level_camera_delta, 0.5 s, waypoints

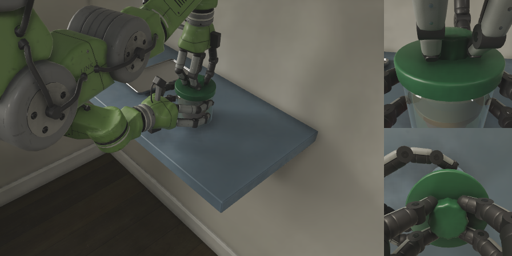R 30 473 767, 0 100 0, 56 0 83, 20, tips 19 -18 146, 18 18 146, -18 17 146, -18 -17 146. L 21 530 759, 67 19 72, 73 0 -68, 89, tips 19 53 147, 18 -52 147, -18 -51 146, -18 52 147. Base. Camera 1446, 3 63 78, 100 -4 0

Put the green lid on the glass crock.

R498500501500620501485t499514494i501479491m501479491r501522490 L501500500499500501485t500484500i500527498m500526498r500474499 B499500500
